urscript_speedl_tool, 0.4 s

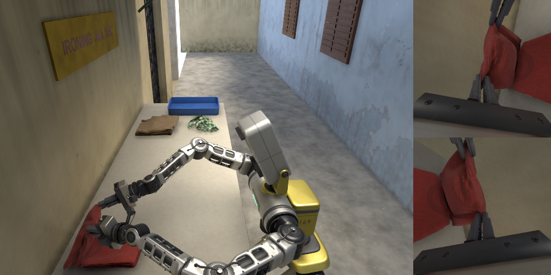R -417 735 868, -91 27 -30, -28 -96 -1, 4. L -410 734 731, -90 26 35, 28 96 1, 7. Base. Camera 923, 0 45 89, 100 1 0

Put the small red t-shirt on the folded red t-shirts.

speedl(in_tool([0.018, -0.065, -0.065, 0.08, 0.00, 0.01]), a=5) # right
rq_move(241) # right
speedl(in_tool([0.025, 0.069, -0.061, -0.10, -0.01, -0.03]), a=5) # left
rq_move(241) # left
set_base([0.000, 0.000, 0.000])
